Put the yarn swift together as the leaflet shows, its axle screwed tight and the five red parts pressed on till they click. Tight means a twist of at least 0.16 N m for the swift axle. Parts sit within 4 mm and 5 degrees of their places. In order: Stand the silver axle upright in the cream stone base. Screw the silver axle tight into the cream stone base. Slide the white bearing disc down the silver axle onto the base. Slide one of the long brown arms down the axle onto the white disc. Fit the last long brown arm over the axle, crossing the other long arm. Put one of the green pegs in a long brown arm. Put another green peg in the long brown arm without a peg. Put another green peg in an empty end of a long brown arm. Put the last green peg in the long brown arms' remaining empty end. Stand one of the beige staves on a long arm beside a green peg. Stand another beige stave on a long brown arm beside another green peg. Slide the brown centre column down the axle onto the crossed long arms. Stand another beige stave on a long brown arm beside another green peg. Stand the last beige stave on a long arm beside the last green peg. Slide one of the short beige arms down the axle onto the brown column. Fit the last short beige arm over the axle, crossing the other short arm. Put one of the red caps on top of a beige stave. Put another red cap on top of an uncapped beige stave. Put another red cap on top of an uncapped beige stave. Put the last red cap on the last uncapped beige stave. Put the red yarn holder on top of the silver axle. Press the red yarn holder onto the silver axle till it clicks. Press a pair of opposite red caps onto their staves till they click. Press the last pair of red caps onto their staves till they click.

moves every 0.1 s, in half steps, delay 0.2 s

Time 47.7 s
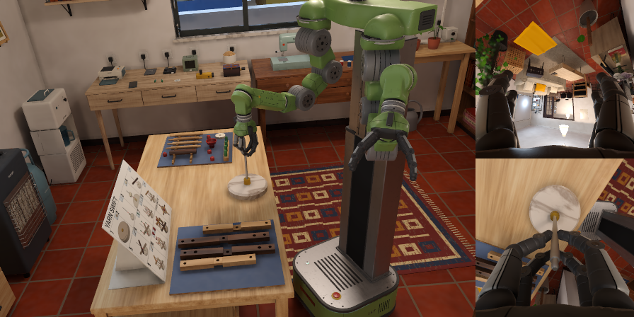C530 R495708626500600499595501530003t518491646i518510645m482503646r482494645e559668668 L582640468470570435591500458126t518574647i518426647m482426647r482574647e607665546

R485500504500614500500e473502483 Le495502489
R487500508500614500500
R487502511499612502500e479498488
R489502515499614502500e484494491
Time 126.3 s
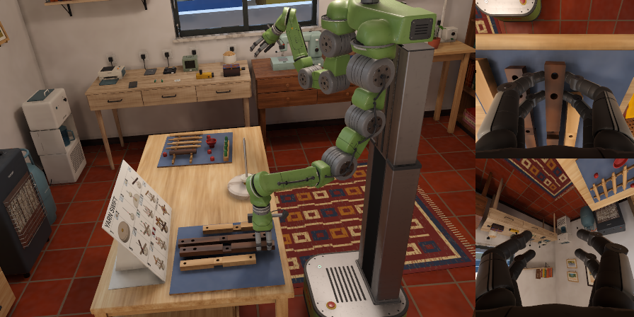C530 R519641775444569545437500422070t518457647i518543646m482543646r482457647e576658704 L505744524500600500500500400023t518519646i518480646m482480646r482519646e576686555

L501498498
hold
L503488500
L503468500500502503500
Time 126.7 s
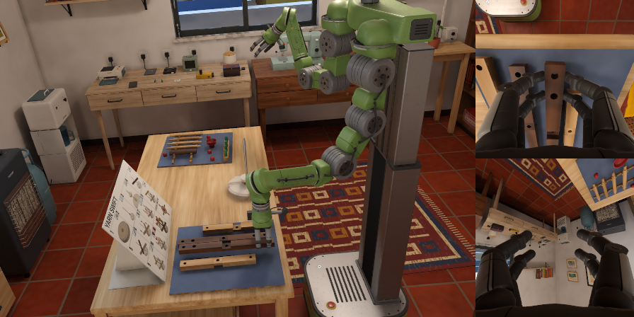C530 R519641775444569545437500422070t518457647i518543646m482543646r482457647e576658704 L505743524500600500500500400023t518519646i518480646m482480646r482519646e576686555

L496444509500514503500
L484422526500532500500
L472414546500548500500
L462420566500560500500
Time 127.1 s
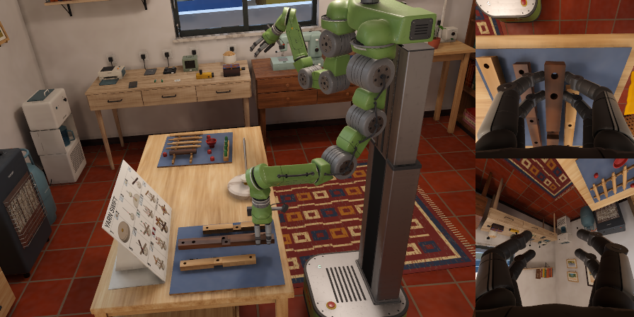C530 R519640775444569545437500422070t518457647i518543646m482543646r482457647e576658704 L504733526500600500490500401023t518519646i518480646m482480646r482519646e574684555

L457432580500568500500
L454438585500570500500t500477489i500536482r500465481
L455440586502570501500
L458438586502568501500
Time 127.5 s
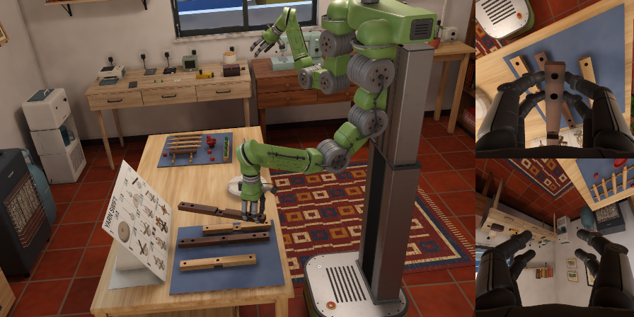C530 R519641775444569545437500422070t518457647i518543646m482543646r482457647e576658704 L494718542500600499447499415023t518519646i518480646m482480646r482519646e567677558

L459436584502568501500
L461432585502568501500
L464428588502570501500
L470424589503570500500
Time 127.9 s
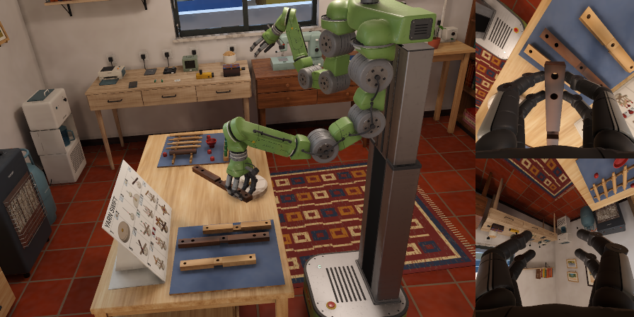C530 R519641775444569545437500422070t518457647i518543646m482543646r482457647e576658704 L486707558500600499416499446023t518519646i518480646m482480646r482519646e559667564

L475422590503568500500
L473418592502568501500
L475420590502568501500
L474424587502568501500
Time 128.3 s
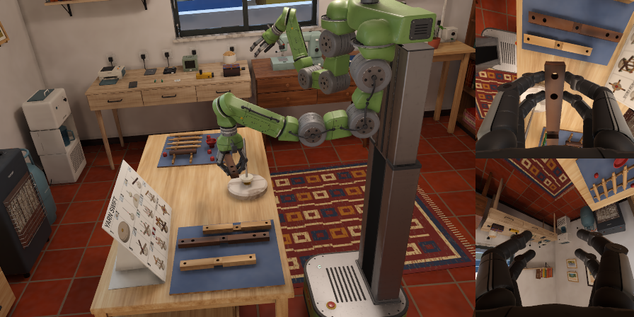C530 R519641775444569545437500422070t518457647i518543646m482543646r482457647e576658704 L479692578500600499400500493023t518519646i518480646m482480646r482519646e551653572

L476436581503566500500
L481454575503562500500
L488484558502552501500
L494518535503538502500
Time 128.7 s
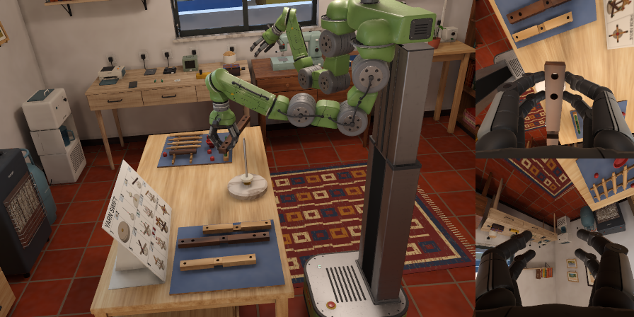C530 R519641775444569545437500422070t518457647i518543646m482543646r482457647e576658704 L474678596500600499409501541023t518519646i518480646m482480646r482519646e545639580

L499540514503522502500
L503544502
L502532497
L502516497
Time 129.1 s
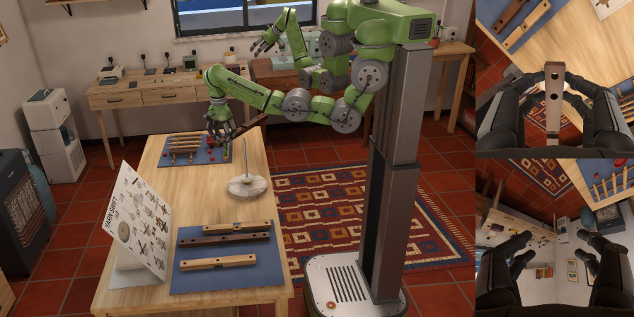C530 R519641775444569545437499422070t518457647i518543646m482543646r482457647e576658704 L472683604499600499421500562023t518519646i518480646m482480646r482519646e544643582

Le504460498
L503498500501500498500
hold
hold
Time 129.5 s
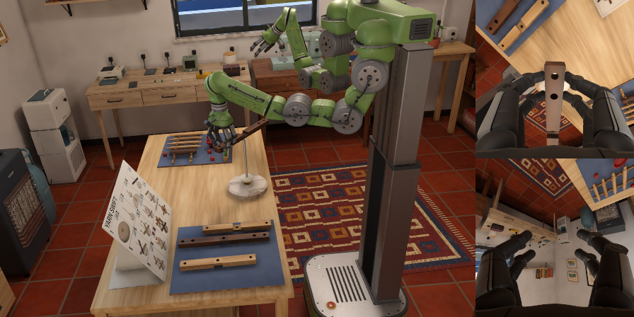C530 R519641775444569545437499422070t518457647i518543646m482543646r482457647e576658704 L472686604499600499421500562023t518519646i518480646m482480646r482519646e544644582

hold
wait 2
L505496496
hold
hold
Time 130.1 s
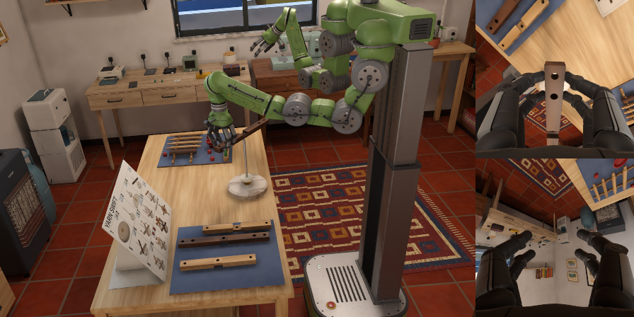C530 R519641775444569545437500422070t518457647i518543646m482543646r482457647e576658704 L472685604500600499421500562023t518519646i518480646m482480646r482519646e544644582

hold
L503504502505500496500
L504510505506500495500
L503514502506500495500
L504516498
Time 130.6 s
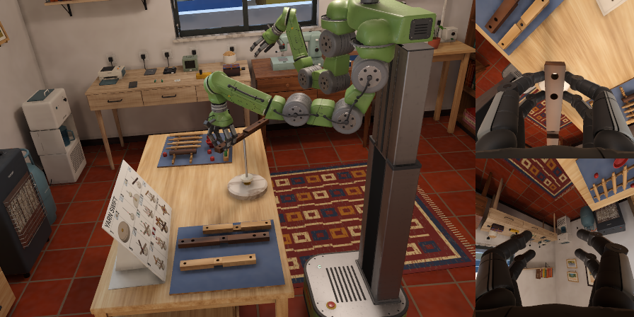C530 R519641775444569545437499422070t518457647i518543646m482543646r482457647e576658704 L472686605501600501421500562023t518519646i518480646m482480646r482519646e544645582

L505514496t500476489m500536481
L505514496
L504508495
hold
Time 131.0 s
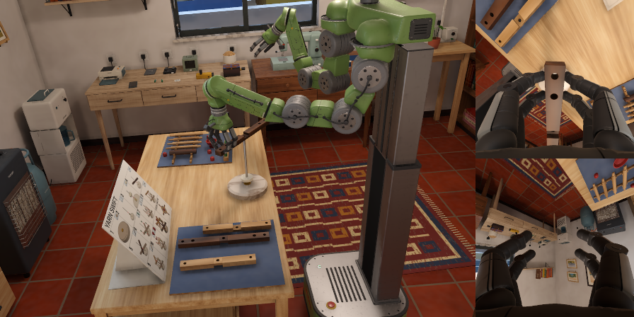C530 R519641775444569545437499422070t518457647i518543646m482543646r482457647e576658704 L473690605503600503421500562023t518519646i518480646m482480646r482519646e544647581

L502500497
L504500498
L506500499
L504500501
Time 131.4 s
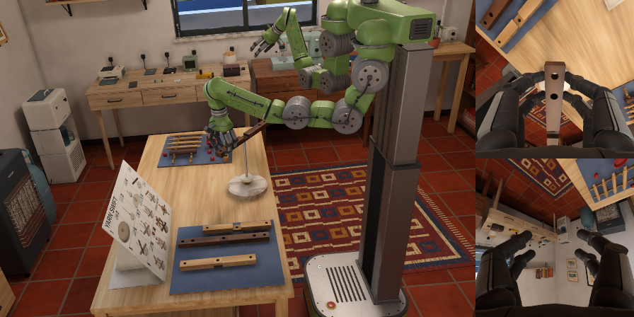C530 R519641775444569545437499422070t518457647i518543646m482543646r482457647e576658704 L473691604502600503421500562023t518519646i518480646m482480646r482519646e544647581

L502500501
L500500500
L500500497
L499500494
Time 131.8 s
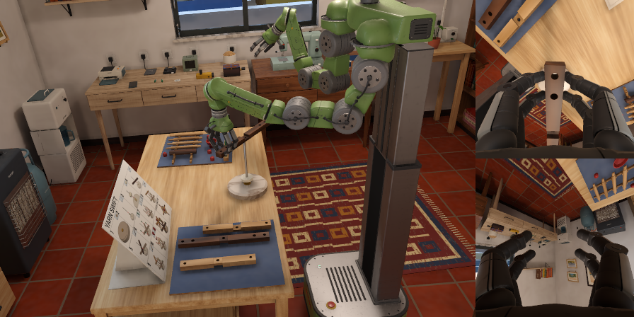C530 R519641775444569545437499422070t518457647i518543646m482543646r482457647e576658704 L473691605502600503421500562023t518519646i518480646m482480646r482519646e544648582

L502500494
hold
L505500496
L507500497
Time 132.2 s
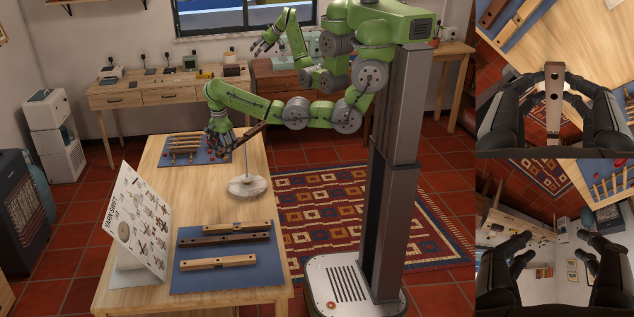C530 R519641775444569545437499422070t518457647i518543646m482543646r482457647e576658704 L472692604502600503421500561023t518519646i518480646m482480646r482519646e544648581

L507500500
L503500502
hold
L501498498
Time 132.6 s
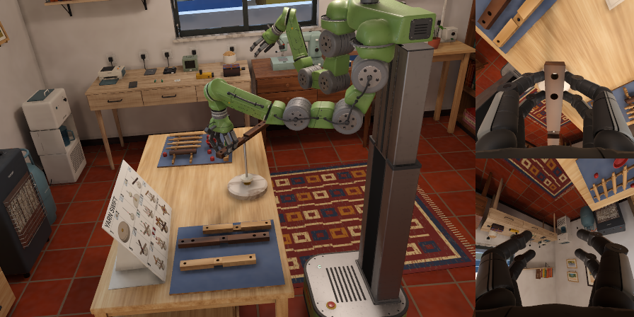C530 R519641775444569545437500422070t518457647i518543646m482543646r482457647e576658704 L473692605502600503421500561023t518519646i518480646m482480646r482519646e544648581

L501496496
hold
hold
hold
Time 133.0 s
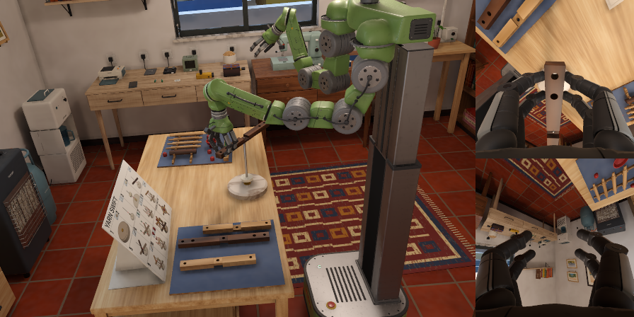C530 R519641775444569545437499422070t518457647i518543646m482543646r482457647e576658704 L472692605502600503421500562023t518519646i518480646m482480646r482519646e544648581

L504510498
L504524501
L504536501
L503542500
L504544498
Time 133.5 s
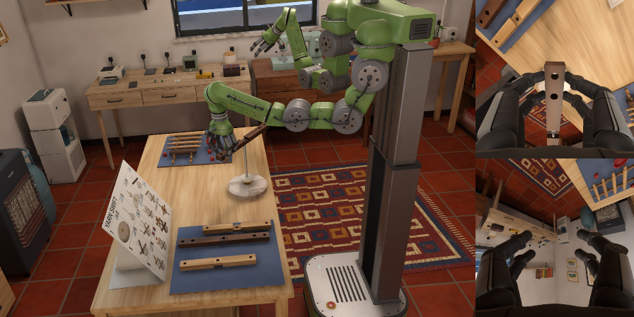C530 R519641775444569545437499422070t518457647i518543646m482543646r482457647e576658704 L473697605503600502421500562023t518519646i518480646m482480646r482519646e544651581

L504544498
L504544498
L504546501
L503546500
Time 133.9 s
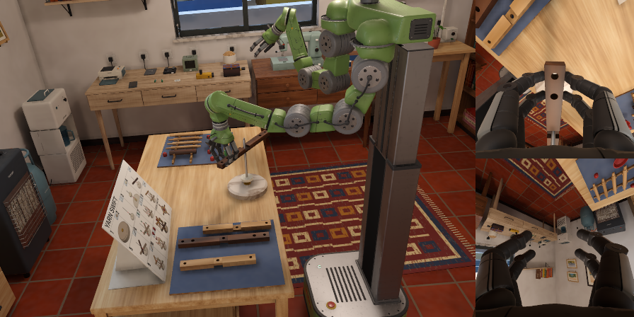C530 R519641775444569545437499422070t518457647i518543646m482543646r482457647e576658704 L473708605503600502421501562023t518519646i518480646m482480646r482519646e545656581

L504546498
L502544497
L502544497
L502544497
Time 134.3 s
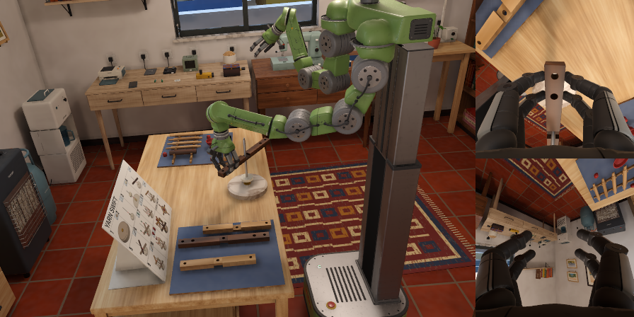C530 R519641775444569545437500422070t518457647i518543646m482543646r482457647e576658704 L473718605503600503421501562023t518519646i518480646m482480646r482519646e546661581

L502546497
L503548500
L503546500
L503540500
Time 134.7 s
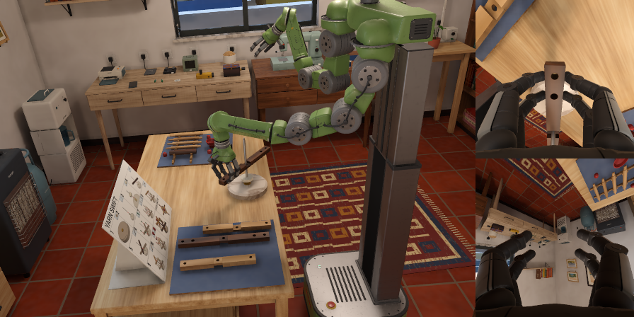C530 R519641775444569545437499422070t518457647i518543646m482543646r482457647e576658704 L473727605503600502421501562023t518519646i518480646m482480646r482519646e546664581

L504538498
L504532498
L502526497
L501514498
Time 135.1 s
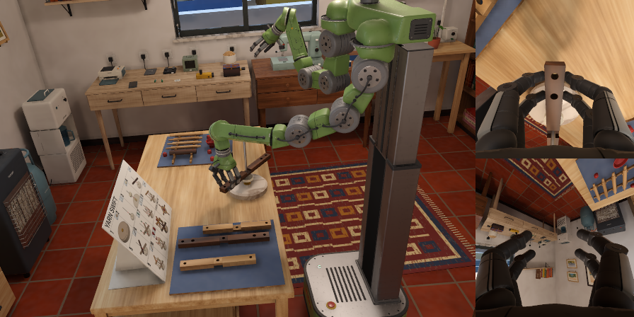C530 R519641775444569545437500422070t518457647i518543646m482543646r482457647e576658704 L473735605503600502421501561023t518519646i518480646m482480646r482519646e546666581

hold
hold
hold
Lt500488496i500519494m500519493r500481493
Lt500501500i500501500m500501500r500499500
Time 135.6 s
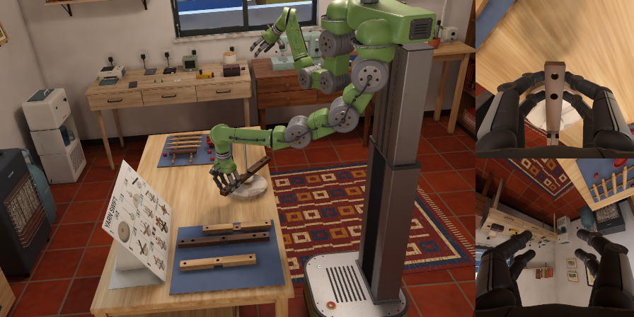C530 R519641775444569545437499422070t518457647i518543646m482543646r482457647e576658704 L473737605503600503421500562023t518519646i518480646m482480646r482519646e545666581

Li500499500m500499500r500501500
Lt500501500i500499500m500499500r500501500
Lt500501500i500499500m500499500r500501500
Lt500502500i500498500m500498500r500502500
Lt500503499i500497499m500497499r500503499
hold
Lt500502500i500498500m500498500r500503500
hold
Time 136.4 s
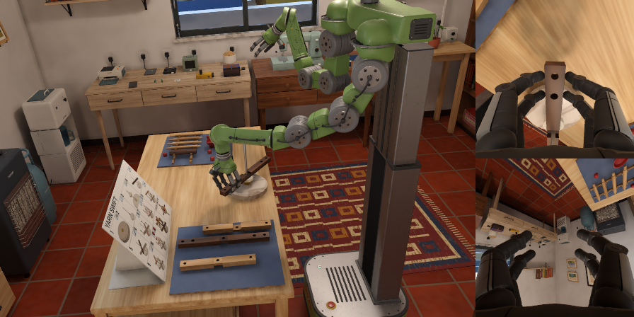C530 R519641775444569545437499422070t518457647i518543646m482543646r482457647e576658704 L473737605503600503421500562034t518525645i518475646m482475646r482524646e545666581

L504488498t500501501
L504468498
L502448497499496502500
L502438494500492500500t500501500
L506444482500478500500
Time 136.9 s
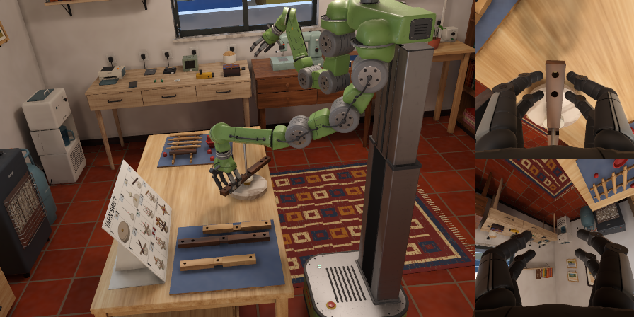C530 R519641775444569545437500422070t518457647i518543646m482543646r482457647e576658704 L473733605502600503421500561036t518526646i518474646m482474646r482526646e546666581

L510454463500462500500
L515478444500446497500
L517504431500434497500
L522522422498426499500
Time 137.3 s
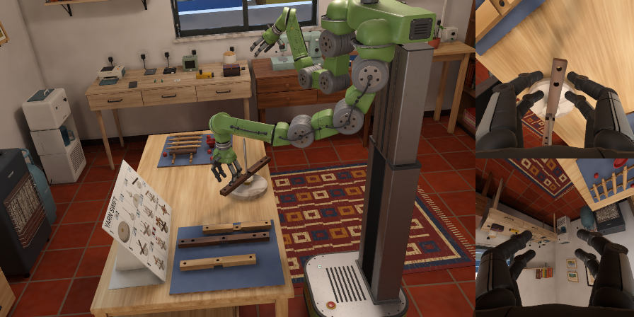C530 R519641775444569545437499422070t518457647i518543646m482543646r482457647e576658704 L474723600501600503410499544037t518527646i518474646m482474646r482526646e549666577

L526530420497422498500
L524530421498424499500
L522526425498424499500
L522520425498424499500
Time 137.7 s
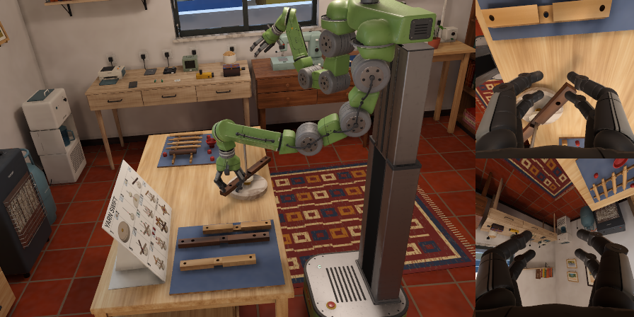C530 R519641775444569545437499422070t518457647i518543646m482543646r482457647e576658704 L478728582500600503401501486037t518527646i518474646m482474646r482526646e555672571

L520512424498426499500
L520506424498426499500
L519500422498424499500
L522498422498424499500
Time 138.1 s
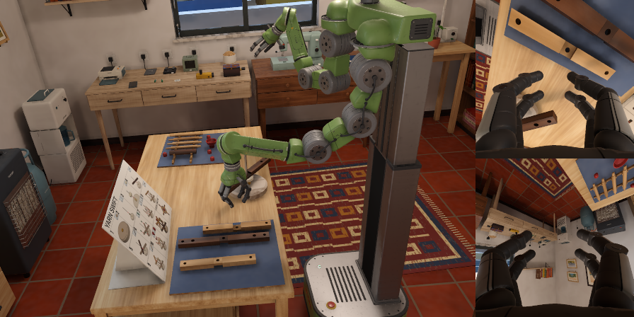C530 R519641775444569545437499422070t518457647i518543646m482543646r482457647e576658704 L482731568500600502419501442037t518527646i518474646m482474646r482526646e560676565

L523494423498424499500
L525498424498426499500
L523510428498428499500
L518530441498440499500
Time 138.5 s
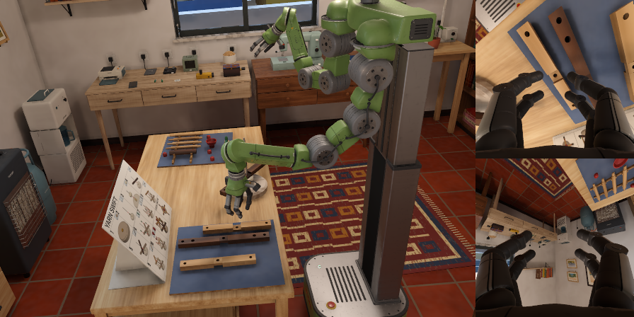C530 R519641775444569545437499422070t518457647i518543646m482543646r482457647e576658704 L487730550499600501467501405037t518527646i518474646m482474646r482526646e563678560

L509550460498456499500
L506558477498474499500
L504552491498488499500
L504534498499496502500
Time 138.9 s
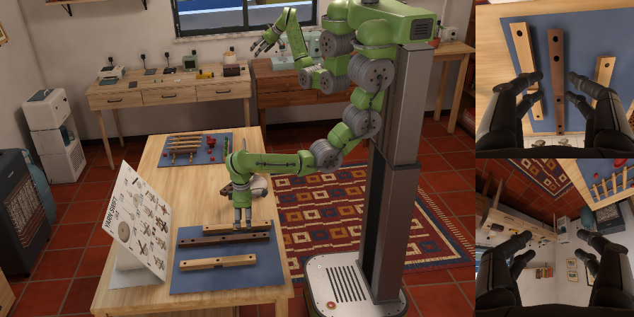C530 R519641775444569545437499422070t518457647i518543646m482543646r482457647e576658704 L490740541500600500501500400037t518527646i518474646m482474646r482526646e565681557

hold
L503502500
hold
hold
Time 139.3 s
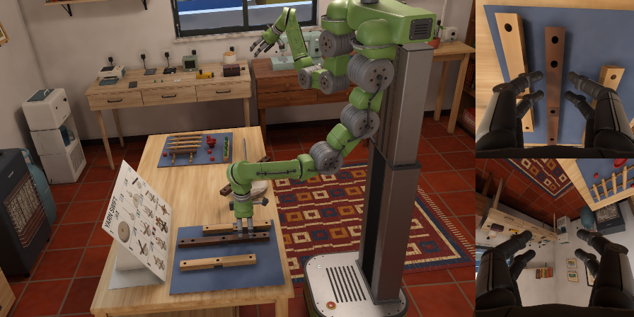C530 R519641775444569545437500422070t518457647i518543646m482543646r482457647e576658704 L490744541500600500503500400037t518527646i518474646m482474646r482526646e565682558

hold
hold
hold
L500500500
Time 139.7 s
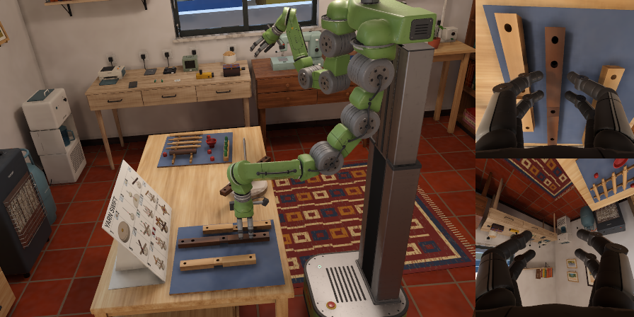C530 R519641775444569545437500422070t518457647i518543646m482543646r482457647e576658704 L490744541500600500503500400037t518527646i518474646m482474646r482526646e565682558

hold
hold
hold
L501512498
L501526498
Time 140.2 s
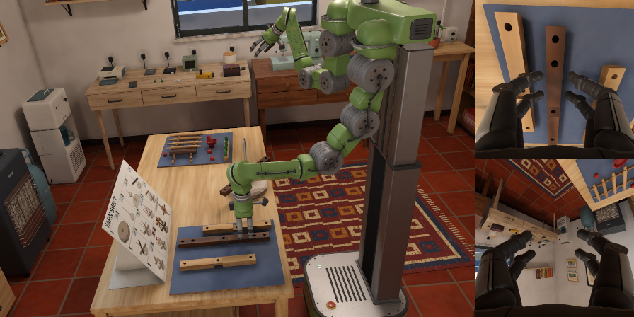C530 R519641775444569545437499422070t518457647i518543646m482543646r482457647e576658704 L489744541500600500503500400037t518527646i518474646m482474646r482526646e565682558

L500530500
L500526500500502500500
L503516500
hold
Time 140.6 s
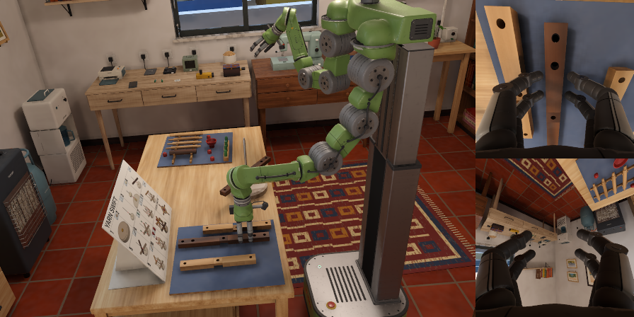C530 R519641775444569545437500422070t518457647i518543646m482543646r482457647e576658704 L489750541500600500502500400037t518527646i518474646m482474646r482526646e564682558

hold
hold
L501500498
Lt500495500i500504500m500505500r500495500
Lt500490500m500510500
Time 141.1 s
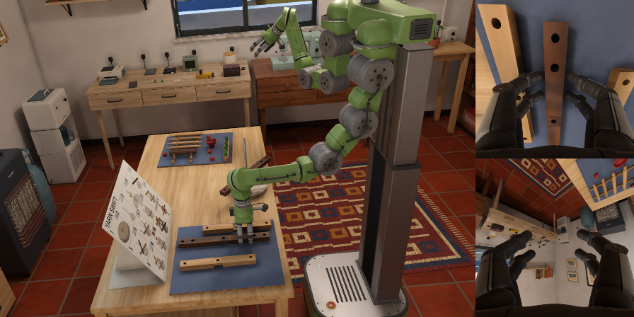C530 R519641775444569545437499422070t518457647i518543646m482543646r482457647e576658704 L489751541500600500502500400037t518527646i518474646m482474646r482526646e564682558

Lt500496500i500504500m500504500
Lt500499500i500504500m500499500r500495500
Lt500501500i500501500m500499500r500500501
Lt500489497i500513496m500516495r500487496
Lt500479491i500528488m500530487r500472487
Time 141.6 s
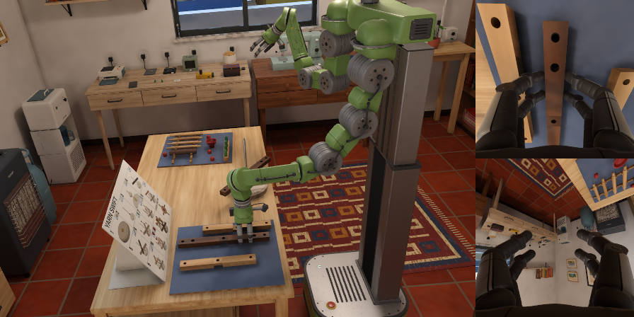C530 R519641775444569545437499422070t518457647i518543646m482543646r482457647e576658704 L489751541500600500502500400028t518522647i518477647m482477647r482522647e564682558

Lt500472486i500537480m500539479r500462479
Lt500474488i500535482m500536481r500465481
Lt500475488r500466482
Lt500476489m500536482
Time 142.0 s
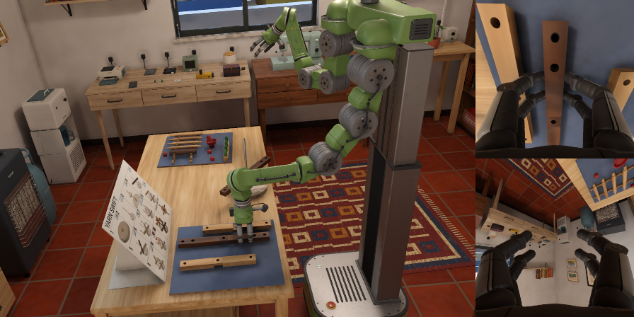C530 R519641775444569545437500422070t518457647i518543646m482543646r482457647e576658704 L489751541500600500502500400023t519519646i518479646m482480646r482519646e564682558

Li500534483r500467483
hold
L503492500
L502478501
L502468501
L501462498
L504470498
L501482498
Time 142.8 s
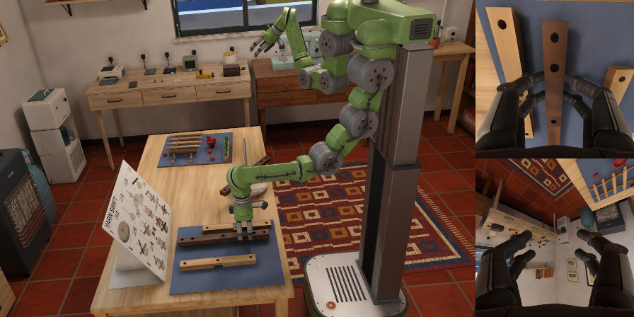C530 R519641775444569545437500422070t518457647i518543646m482543646r482457647e576658704 L489746541500600500502500400023t519519646i518479646m482480646r482519646e565682558

hold
L501498498
hold
L503488500
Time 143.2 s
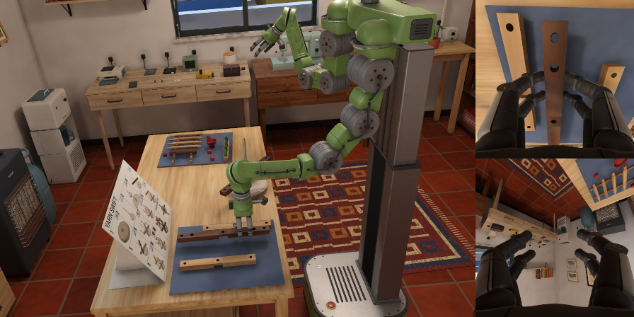C530 R519641775444569545437499422070t518457647i518543646m482543646r482457647e576658704 L489744541500600500502500400023t519519646i518479646m482480646r482519646e565681558

L503470500499504502500
L503450510500516503500
L503438527502536501500
L501436543502554501500
